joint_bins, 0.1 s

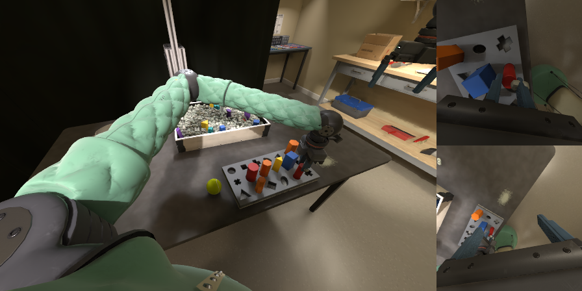R joints 91 44 -65 90 -90 116 -135, 834 -305 399, 0 0 -100, 0 -100 0, 110. L joints 92 18 -97 109 88 -81 21, 641 -129 111, 2 -4 -100, -94 -34 0, 28. Torso joints 573. Base. Head 24 42. Camera 141 31 588, 67 31 -68, 41 -91 -1

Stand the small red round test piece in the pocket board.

128 128 128 128 128 128 128 255 129 128 127 128 129 129 128 99 128 128 128 128 128 128
